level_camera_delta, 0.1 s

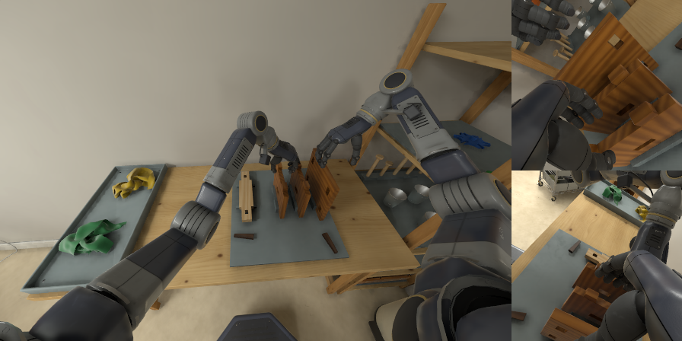R 257 354 401, 2 98 -21, -100 0 -8, 86, tips 15 -4 124, 21 97 125, 4 97 125, -12 98 122, -28 98 106. L 101 445 462, -1 99 17, -100 0 -7, 44, tips 15 -18 124, 21 -76 126, 4 -77 125, -12 -77 122, -28 -79 109. Base. Camera 1496, 0 70 72, 100 0 0

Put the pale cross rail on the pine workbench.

R500500500500500500501t500500500i500500500m500500500r500500500l500500500 L500505500500500500501t500500500i500500500m500500500r500500500l500500500 B500500500
